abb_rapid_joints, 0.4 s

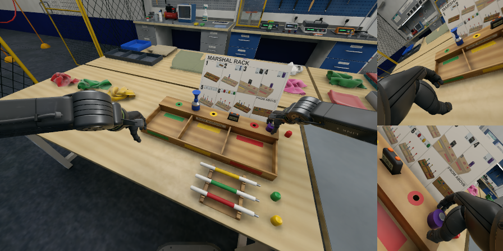R joints 105 66 -120 98 -119 48 -121, 572 -377 73, 0 0 -100, 98 -22 0, 53, tips 13 6 104, 20 72 106, 5 72 106, -9 34 55, -18 33 50. L joints 111 60 -105 136 63 -72 83, 448 162 172, 0 -9 -100, -100 0 0, 42, tips 13 -12 105, 20 -67 105, 5 -67 106, -8 -34 56, -18 -33 50. Torso joints 651. Base. Head 0 45. Camera 135 -1 524, 71 0 -71, 0 -100 0
T_ROB_R: MoveAbsJ [104.7,66.3,-120.0,98.2,-119.4,48.5,-120.7], vmax, fine, tool0;
T_ROB_R: g_MoveTo 52.6;
T_ROB_R: Set_thumb [13.1,6.5,104.5];
T_ROB_R: Set_index [20.5,71.5,105.7];
T_ROB_R: Set_middle [5.4,71.7,105.6];
T_ROB_R: Set_ring [-8.7,33.8,55.2];
T_ROB_R: Set_little [-18.2,32.7,50.1];
T_ROB_L: MoveAbsJ [111.5,59.9,-105.5,135.6,63.4,-72.2,83.3], vmax, fine, tool0;
T_ROB_L: g_MoveTo 42.4;
T_ROB_L: Set_thumb [12.8,-11.7,104.5];
T_ROB_L: Set_index [19.8,-66.6,105.2];
T_ROB_L: Set_middle [5.2,-66.9,105.6];
T_ROB_L: Set_ring [-8.0,-33.7,55.6];
T_ROB_L: Set_little [-17.8,-32.7,49.8];
Set_torso [651.2];
Set_base [0.0,0.0,0.0];
Set_head [0.0,45.0];

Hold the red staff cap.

T_ROB_R: MoveAbsJ [108.2,69.0,-118.2,94.1,-112.6,51.5,-129.3], vmax, fine, tool0;
T_ROB_R: g_MoveTo 42.7;
T_ROB_R: Set_thumb [12.2,9.4,104.5];
T_ROB_R: Set_index [19.8,71.5,105.7];
T_ROB_R: Set_middle [5.3,69.0,105.6];
T_ROB_R: Set_ring [-8.7,33.8,56.2];
T_ROB_R: Set_little [-17.2,32.7,50.1];
T_ROB_L: MoveAbsJ [111.5,59.8,-105.5,135.6,63.4,-72.2,83.3], vmax, fine, tool0;
T_ROB_L: g_MoveTo 42.8;
T_ROB_L: Set_thumb [12.9,-11.7,104.5];
T_ROB_L: Set_ring [-8.0,-33.4,54.8];
T_ROB_L: Set_little [-17.6,-32.7,49.8];
